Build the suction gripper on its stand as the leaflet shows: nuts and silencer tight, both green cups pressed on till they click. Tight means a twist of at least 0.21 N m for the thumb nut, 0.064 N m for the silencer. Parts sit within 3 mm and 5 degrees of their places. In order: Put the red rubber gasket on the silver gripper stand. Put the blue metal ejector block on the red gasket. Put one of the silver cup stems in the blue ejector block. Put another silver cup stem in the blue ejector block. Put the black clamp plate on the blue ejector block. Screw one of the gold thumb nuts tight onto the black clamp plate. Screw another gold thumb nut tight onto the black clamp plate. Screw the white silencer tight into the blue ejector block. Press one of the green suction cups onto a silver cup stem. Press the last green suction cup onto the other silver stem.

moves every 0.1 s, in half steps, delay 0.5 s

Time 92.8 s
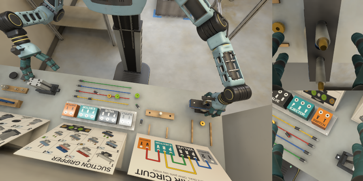C571 R378632323522574437406500467111t519434631i519566631m481566631r481434631e372628424 L597678286503600499518501598093t519555631i519445631m481445632r481561630e579608360

L376484524t500495500i500504500m500504500r500495500
L361506525i500504500m500504500r500495500
L354522526503500504500t500498499i500503499m500503499
L354530526t500494499i500510499m500509499r500491499
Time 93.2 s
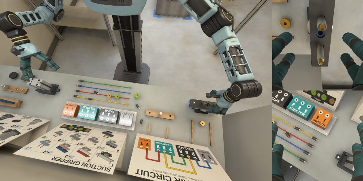C571 R379632323522574437406500467111t519434631i519566631m481566631r481434631e372628424 L595663286503600499518501598066t519540632i519458631m481457632r481544631e583603363

L354532526t500498499i500503499m500503499r500497499
L355532524t500501500i500499500m500501500r500499500
L357532525m500498500
L359532526
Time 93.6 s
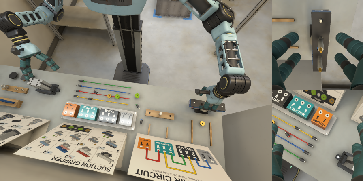C571 R378632323522574437406500467111t519434631i519566631m481566631r481434631e372628424 L576660289503600499518501598052t519534632i519465631m481464632r481536631e583606366

L359534526
L360534524m500499500
L360534524
L360532524
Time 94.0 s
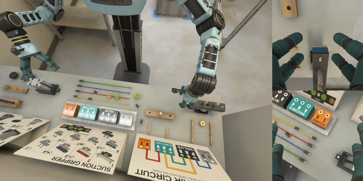C571 R378632323522574437406500467111t519434631i519566631m481566631r481434631e372628424 L552665293502600500518500598047t519532631i519469631m481469631r481532631e577614364

L360532524498500504500
L360532524
L360532524
L361532525
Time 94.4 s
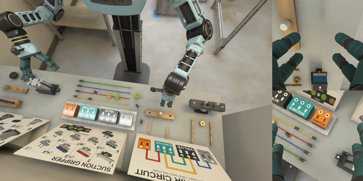C571 R378632323522574437406500467111t519434631i519566631m481566631r481434631e372628424 L525672297502600500518500598049t519533631i519467631m481468631r481533631e567622361

L360532524
L361532525
L361532525
L361532525499498502500
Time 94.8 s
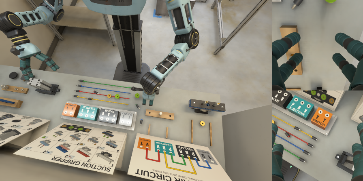C571 R378632323522574437406500467111t519434631i519566631m481566631r481434631e372628424 L501677301501600499518500598050t519533631i519467631m481467631r481533631e552628358

L361532525
L365530523
L388524519
L416518516498500504500
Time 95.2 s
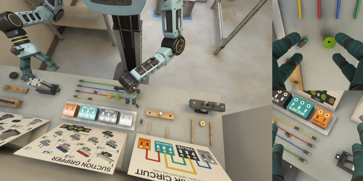C571 R378632323522574437406500467111t519434631i519566631m481566631r481434631e372628424 L480682304501600500518500598050t519533631i519467631m481467631r481533631e535632355

L451510510
hold
hold
hold
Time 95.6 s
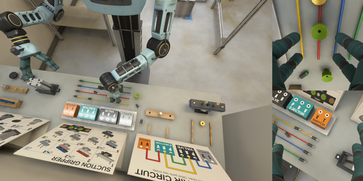C571 R378632323522574437406500467111t519434631i519566631m481566631r481434631e372628424 L457688308501600500517500599050t519533631i519467631m481467631r481533631e516630353

hold
hold
hold
hold
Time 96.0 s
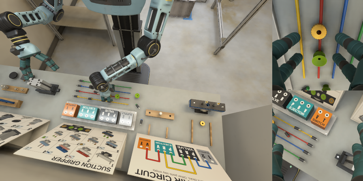C571 R378632323522574437406500467111t519434631i519566631m481566631r481434631e372628424 L448689310500600499517501599050t519533631i519467631m481467631r481533631e511629354

L504500500
hold
L504500500
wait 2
L508512502
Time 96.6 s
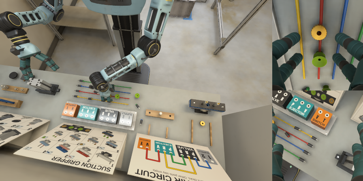C571 R378632323522574437406500467111t519434631i519566631m481566631r481434631e372628424 L448689310500600499517501599050t519533631i519467631m481467631r481533631e511629354

L512526504502502501500
L513536505
L512536504
L507534504500500500500
L505530503
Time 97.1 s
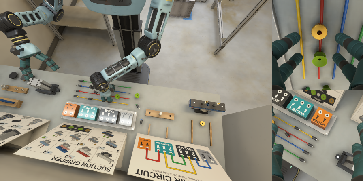C571 R378632323522574437406500467111t519434631i519566631m481566631r481434631e372628424 L448690309500600499517501599050t519533631i519467631m481467631r481533631e512629354

L502520501
hold
hold
hold
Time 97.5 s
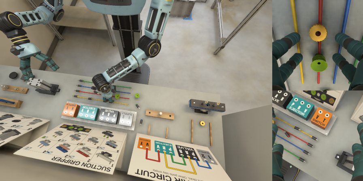C571 R378632323522574437406500467111t519434631i519566631m481566631r481434631e372628424 L450696310500600500517500598050t519533631i519467631m481467631r481533631e512630354

Lt500494500i500506500m500506500r500494500
Lt500488500i500512500m500512500r500488500
Lt500488500r500488500
Lt500490500i500511500m500511500r500489500
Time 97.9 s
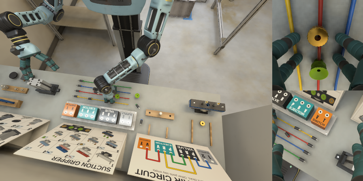C571 R378632323522574437406500467111t519434631i519566631m481566631r481434631e372628424 L450699310500600500517500598049t519533631i519467631m481467631r481533631e511630355

Lt500494498i500511497m500510497r500489497
Lt500485494i500524491m500523491r500476490
Lt500478489i500534482m500532483r500468482
Lt500480492i500530486m500523488r500477488
Lt500486496i500524491m500508497r500492497
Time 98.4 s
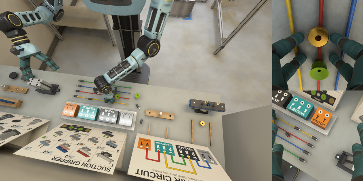C571 R378632323522574437406500467111t519434631i519566631m481566631r481434631e372628424 L450699310500600500517500598027t519521631i519477631m481478631r481522631e511630355

Lt500493499i500514496m500499502r500501502
Lt500495499i500511497m500496502r500504502
Li500509497m500496502r500505502
Lt500495499i500508498m500495502r500505502
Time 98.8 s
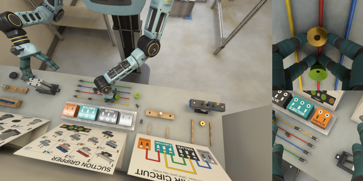C571 R378632323522574437406500467111t519434631i519566631m481566631r481434631e372628424 L450699310500600500517500598022t519518629i519480630m481494625r481505625e511630355

Li500507498r500505502
Lt500496499i500506498m500496501
hold
Li500506499
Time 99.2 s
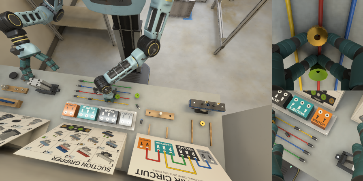C571 R378632323522574437406500467111t519434631i519566631m481566631r481434631e372628424 L450699310500600500517500598023t519519630i519480631m481491627r481508627e511630355

Lr500501500
hold
L502492501i500507498
L502480501
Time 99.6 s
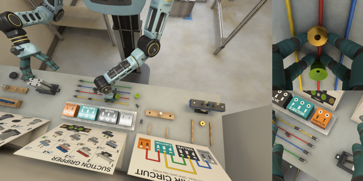C571 R378632323522574437406500467111t519434631i519566631m481566631r481434631e372628424 L450699310500600500517500598024t519520631i519479631m481487629r481513629e511630355

L502464501e509496491
L501448503
L503444504
L504448502t500494498i500509497m500502499r500498499
L502460501t500493498i500511497m500504499r500496499
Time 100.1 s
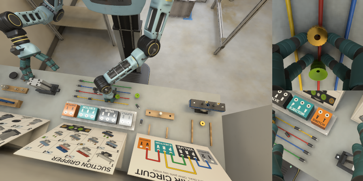C571 R378632323522574437406500467111t519434631i519566631m481566631r481434631e372628424 L450698310500600500517500598024t519520631i519479631m481486629r481513629e511630355

Lt500492498i500512496m500505498r500495498
L502490501t500491497i500514495m500506498r500494498
Lt500491497i500515495m500505498r500495498
Lm500503499
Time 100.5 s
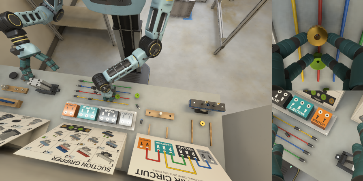C571 R378632323523574437406500467111t519434631i519566631m481566631r481434631e372628425 L450689310500600500517500598024t519520631i519479631m481486629r481513629e514629353

Lt500493498i500513496m500500501r500499500
L504502502t500494498i500511496m500498501r500502501
L504522502i500510497m500497501r500503501
L505542503t500495499m500497501r500503501
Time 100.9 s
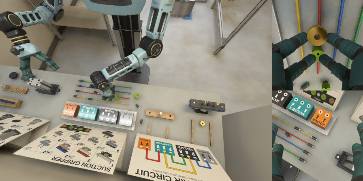C571 R378632323523574437406500467111t519434631i519566631m481566631r481434631e372628425 L450687310500600500517500598023t519519631i519480631m481491627r481508627e514629353

L507552504i500509497r500503501
L507550504i500510497
L505542503t500494498r500501500
L504532502
L502520501
